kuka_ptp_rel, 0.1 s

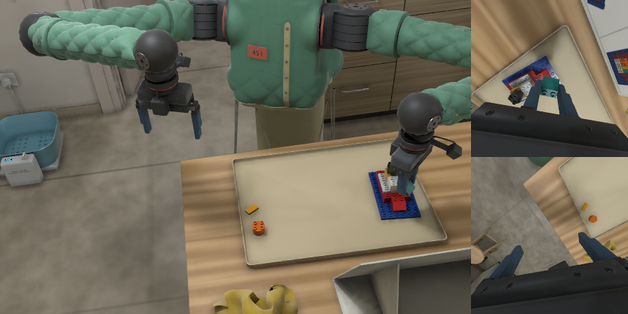R joints 113 36 -86 99 -69 103 -114, 728 -103 264, 0 0 -100, 0 100 0, 110. L joints 106 71 -91 114 100 -100 -72, 661 424 112, 1 0 -100, 90 -44 0, 31. Torso joints 480. Camera 1605 334 1067, -69 -23 -68, -25 97 -8

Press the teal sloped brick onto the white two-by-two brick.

L: PTP_REL {A1 -0.09, A2 0.74, A3 0.50, A4 1.70, A5 0.26, A6 -0.07, A7 -8.03}
L: GRIP(28.6)
